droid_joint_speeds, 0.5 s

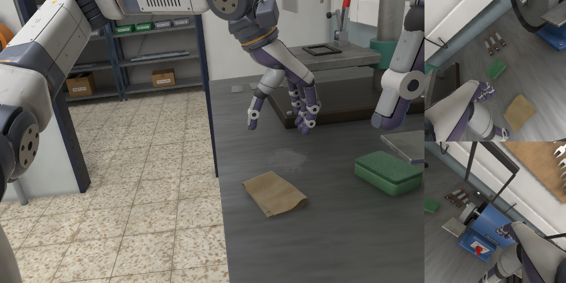R joints 118 16 -79 92 -99 99 -105, 520 16 274, 0 0 -100, 100 0 0, 96, tips 15 -12 123, 21 106 124, 4 106 125, -13 107 122, -28 104 102. L joints -19 116 28 115 99 -70 46, 463 352 130, -25 -4 -97, -96 -14 25, 80, tips 15 1 124, 21 -94 125, 4 -94 125, -13 -94 122, -27 -96 107. Torso joints 593. Camera 356 -173 355, -1 91 -42, 99 -4 -11

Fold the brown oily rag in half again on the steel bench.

[0.00, 0.00, 0.00, 0.00, 0.00, 0.00, 0.00, 0.00, 0.000, 0.000, 0.000, 0.000, 0.000, 0.000, 0.000, 0.000, 0.000, 0.000, 0.000, 0.000, 0.000, 0.000, 0.000, 0.40, -0.31, -0.09, 0.27, -0.27, -0.18, 0.09, 0.17, 0.000, 0.000, 0.000, 0.000, 0.000, 0.000, 0.000, 0.000, 0.000, 0.000, 0.000, 0.000, 0.000, 0.000, 0.000, 0.000]
